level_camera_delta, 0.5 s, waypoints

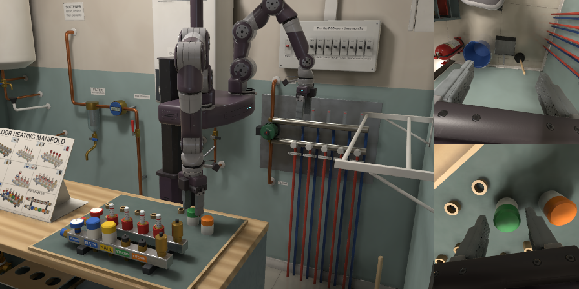R -78 576 1225, 0 100 0, 66 0 -75, 56. L 378 351 1711, 0 100 0, 50 0 87, 94. Base. Camera 1505, 0 28 96, 100 0 0

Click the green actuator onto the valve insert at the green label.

R500515500500500500447 L500500500500500500500 B500500500
